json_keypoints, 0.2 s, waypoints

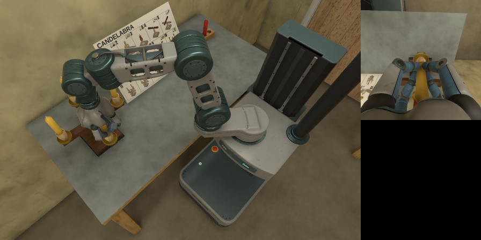R 491 -319 220, 0 0 -100, 73 -69 0, 16, tips 0 -16 157, 17 0 157, 0 18 157, -18 0 157. Base. Camera 595 137 938, -37 -36 -86, -71 71 1
{"arm": {"points": [491.4, -319.6, 339.6, 478.5, -307.0, 219.6, 504.4, -331.5, 219.5], "thumb": [0.0, -16.1, 156.8], "index": [16.8, 0.0, 157.1], "middle": [0.0, 18.5, 156.8], "ring": [-17.7, 0.0, 156.7]}, "base": [0.0, 0.0, 0.000]}

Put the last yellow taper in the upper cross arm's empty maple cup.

{"arm": {"points": [491.4, -319.6, 333.5, 484.0, -312.2, 213.5, 499.0, -326.5, 213.5], "thumb": [0.0, -14.1, 155.8], "index": [11.8, 0.0, 155.1], "middle": [0.0, 13.5, 154.9], "ring": [-13.7, 0.0, 154.8]}}
